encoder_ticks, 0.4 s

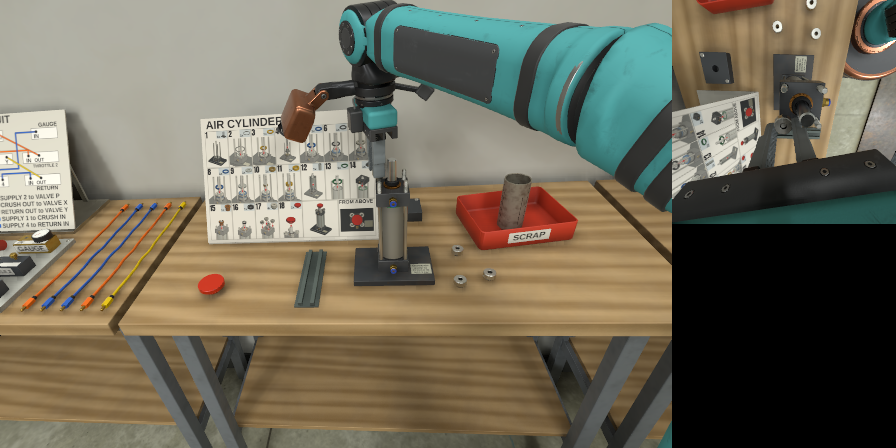R joints -16 -2 90 0 92 -74, 609 159 227, 1 0 -100, -100 0 -1, 22. Base. Camera -18 317 539, 83 -10 -56, -17 -98 -9
1863,2021,3073,2045,3093,1207,22,0,0,2048

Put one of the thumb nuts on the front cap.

1865,2022,3073,2050,3093,1467,16,0,0,2048
